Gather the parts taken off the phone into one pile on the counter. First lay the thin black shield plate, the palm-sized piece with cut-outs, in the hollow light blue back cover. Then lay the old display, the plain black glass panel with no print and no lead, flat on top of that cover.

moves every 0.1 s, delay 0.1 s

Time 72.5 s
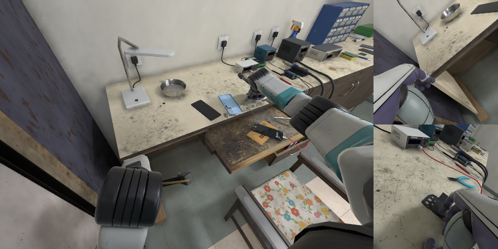C545 R589627424486598516578501563026t516517607i516579605m506537586r492531578l481532571e583565318 L473601295500600499543499410093t515510622i521397619m504395623r487394619l472399598e459613222

R500505499
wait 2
R500497499
R501488501
R503479506500504500500
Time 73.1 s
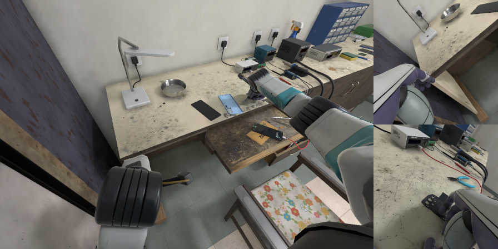C545 R589626424486598516578501563026t516517607i516579605m506537586r492531578l481532571e583565318 L473601295500600499543499410093t515510622i521397619m504395623r487394619l472399598e459613222

R505475511500508500500
R504477513500509500500
R504481511500507500500
R503489506500504499500
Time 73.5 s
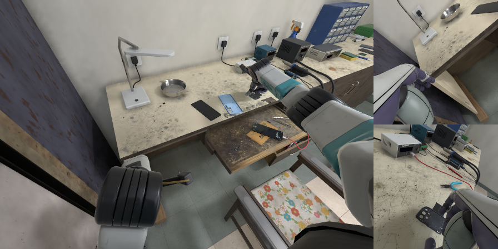C545 R590617428487598517583501556027t516517607i516579605m506537586r492531578l481532571e579560322 L473601295500600499543499410093t515510622i521397619m504395623r487394619l472399598e459613222

hold
hold
R500499500
hold
